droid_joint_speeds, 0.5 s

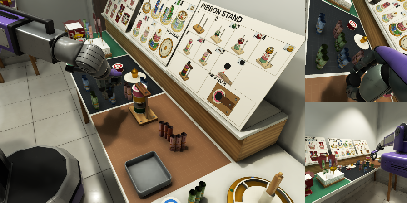R joints 41 81 99 37 -88 -103, 525 -275 120, 0 1 -100, 53 85 0, 25, tips 14 26 122, 24 65 123, 6 68 122, -8 29 66, -17 31 59. Torso joints 715. Base. Camera 444 -988 616, 27 74 -61, 94 -35 0

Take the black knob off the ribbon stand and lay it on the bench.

[0.02, -0.27, -0.031, 0.09, 0.57, 0.30, 0.88, 0.000, 0.000, 0.000, 0.000, 0.000, 0.000, 0.000, 0.000, 0.000, 0.000, 0.000, 0.000, 0.000, 0.000, 0.000, 0.000, 0.000, 0.000, 0.000]
